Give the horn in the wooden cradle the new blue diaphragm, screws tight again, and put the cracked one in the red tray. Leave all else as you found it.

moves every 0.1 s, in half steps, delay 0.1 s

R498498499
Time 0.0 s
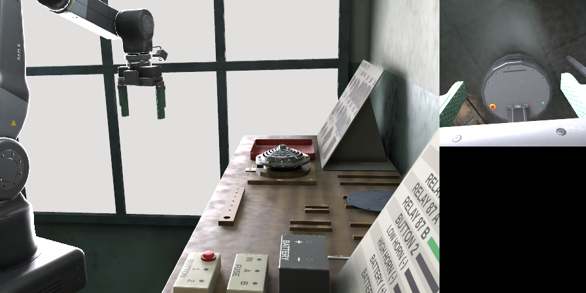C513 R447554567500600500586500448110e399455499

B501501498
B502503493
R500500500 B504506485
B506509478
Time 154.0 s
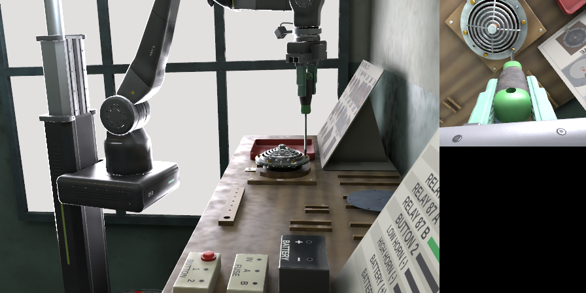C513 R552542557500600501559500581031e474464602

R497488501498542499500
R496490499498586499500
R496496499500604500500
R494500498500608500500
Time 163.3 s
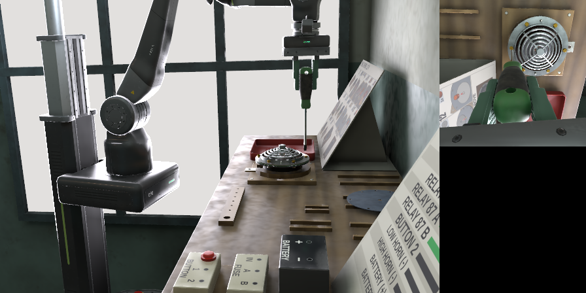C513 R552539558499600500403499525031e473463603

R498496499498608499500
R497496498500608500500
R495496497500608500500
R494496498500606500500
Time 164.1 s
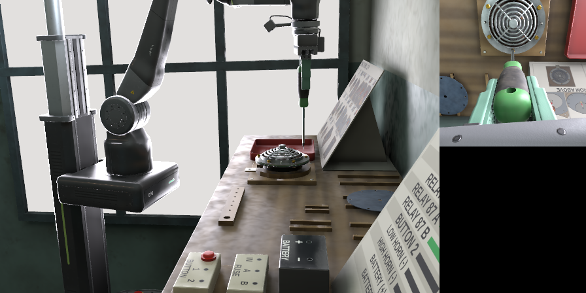C513 R551538557500600500510500600031e472463602

hold
R503510502
R509520501
R507522500
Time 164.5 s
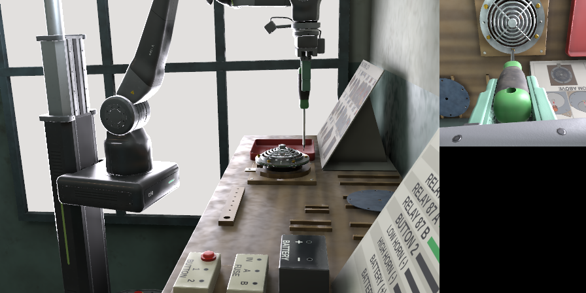C513 R552540557500600500510500600031e474464602

R502516501498494499500
R496508502498456499500
R498506503500414500500
R498506503500394500500
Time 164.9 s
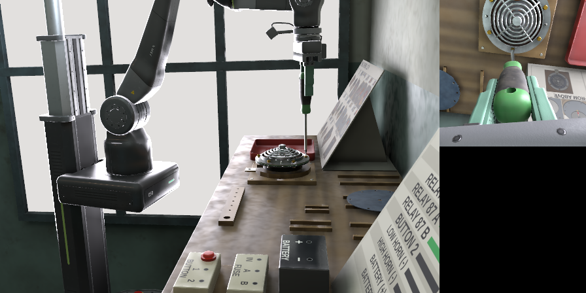C513 R553542557500600500477500597031e474464602

R498506503500392500500
R498506503500392500500
R496506502502390501500
R496506502500390500500
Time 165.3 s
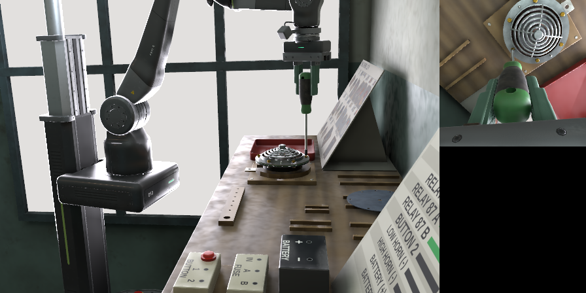C513 R553542557500600500412500548031e474464602

R495506504500392500500
R494506501500392500500
R494506501502392501500
R496506499501392503500
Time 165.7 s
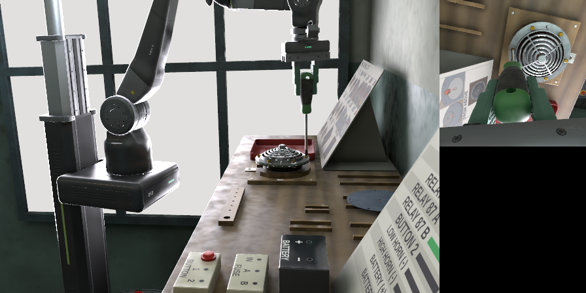C513 R552542558501600500405501469031e473464602

R497506501499390502500
R496506499499390502500
R496506499502392501500
R497506498502392501500
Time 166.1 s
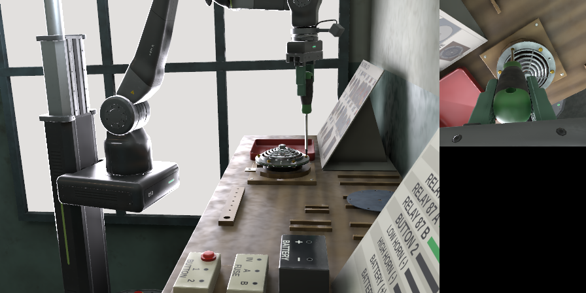C513 R552542557501600500459500409031e473463602

R497506498499390502500
R498506499499390502500
R498506499499392502500
R498506499499392502500
